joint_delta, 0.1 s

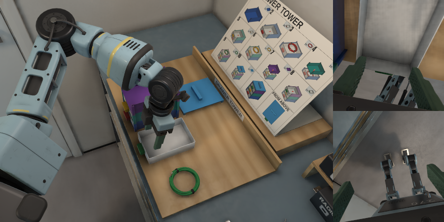R joints 149 3 -65 85 -62 115 -85, 364 33 1188, 0 0 -100, 0 -100 0, 110. L joints 60 111 -36 118 114 -84 51, 307 493 922, -17 -12 -98, 60 -80 0, 66. Torso joints 355. Camera 466 34 1644, -15 61 -78, 97 25 0

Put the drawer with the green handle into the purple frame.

L499499496501497505500500
